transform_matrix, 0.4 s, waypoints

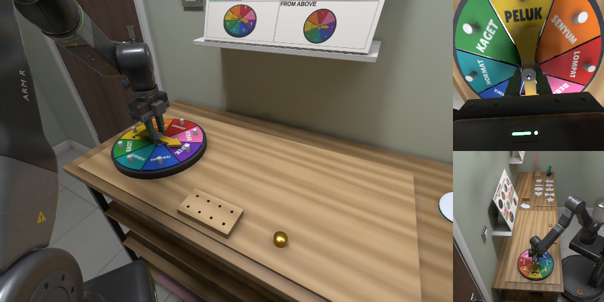R 275 492 64, 1 0 -100, 82 58 1, 27. Base. Camera 241 -153 444, 30 73 -61, 91 -41 -5
matrix: -0.577 0.817 0.006 0.275 0.817 0.576 0.004 0.492 0.000 0.007 -1.000 0.064; gripper: 0.027
base: 0.000 0.000 0.000

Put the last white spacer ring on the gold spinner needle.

matrix: -0.574 0.819 -0.001 0.275 0.819 0.574 0.001 0.492 0.002 0.000 -1.000 0.064; gripper: 0.040
